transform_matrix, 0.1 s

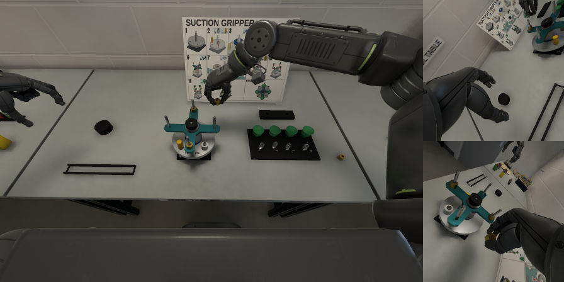R 495 -17 149, 1 -1 -100, 5 100 0, 12, tips 12 26 105, 20 49 105, 5 51 106, -8 35 49, -18 34 45. L 381 400 222, 0 0 -100, -91 42 0, 64, tips 12 -1 105, 20 -78 105, 5 -78 105, -9 -34 56, -18 -33 50. Base. Head 0 57. Camera 123 1 494, 54 0 -84, 0 -100 0
right matrix: -0.999 0.047 0.006 0.495 0.047 0.999 -0.005 -0.017 -0.006 -0.005 -1.000 0.149; gripper: 0.012; thumb: 0.012 0.026 0.105; index: 0.020 0.049 0.105; middle: 0.005 0.051 0.106; ring: -0.008 0.035 0.049; little: -0.018 0.034 0.045
left matrix: -0.422 -0.907 -0.002 0.381 -0.907 0.422 -0.001 0.400 0.001 0.001 -1.000 0.222; gripper: 0.064; thumb: 0.012 -0.001 0.105; index: 0.020 -0.078 0.105; middle: 0.005 -0.078 0.105; ring: -0.009 -0.034 0.056; little: -0.018 -0.033 0.050
base: 0.000 0.000 0.000
head: 0.001 0.999

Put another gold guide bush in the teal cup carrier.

right matrix: -0.997 -0.071 0.001 0.473 -0.071 0.997 -0.006 0.027 0.000 -0.006 -1.000 0.194; gripper: 0.000; thumb: 0.012 0.033 0.103; index: 0.020 0.047 0.104; middle: 0.005 0.047 0.105; ring: -0.009 0.035 0.049; little: -0.018 0.034 0.044
left matrix: -0.422 -0.907 -0.001 0.380 -0.907 0.422 -0.001 0.400 0.002 0.000 -1.000 0.222; gripper: 0.065; index: 0.019 -0.078 0.105
